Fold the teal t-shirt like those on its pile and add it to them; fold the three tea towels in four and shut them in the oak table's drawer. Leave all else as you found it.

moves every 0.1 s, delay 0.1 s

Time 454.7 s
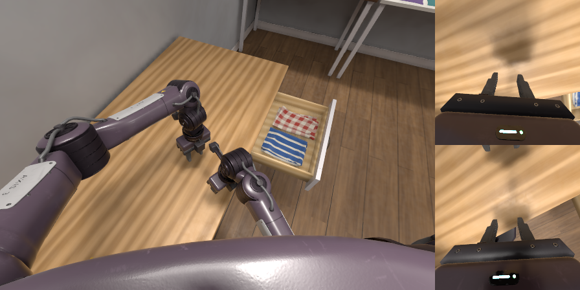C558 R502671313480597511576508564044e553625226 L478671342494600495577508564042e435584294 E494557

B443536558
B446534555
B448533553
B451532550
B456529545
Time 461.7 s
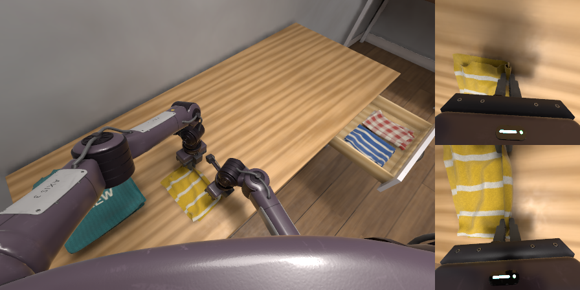C558 R497692314474596505570515570008e557627239 L473692341489599489571515568006e446589293 E494557

Re517499521
Re518498522
R500503497e519497524
Re519495525
Re519493526
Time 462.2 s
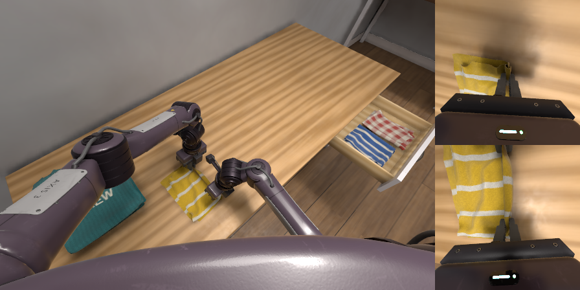C558 R497692314474596505570515570008e565626248 L473692341489599489571515568006e446589293 E494557

Re520492528
Re519490529
Re518488528
Re516486528
Re515485529
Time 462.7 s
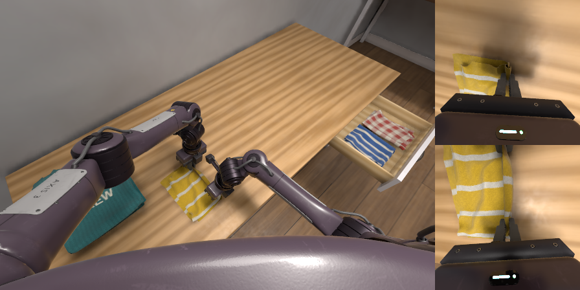C558 R497692314474596505570516569008e577619265 L473692340489599489571516568006e446589293 E494557

Re513483529
Re510482528
Re508481527
Re506481527
Re505480527
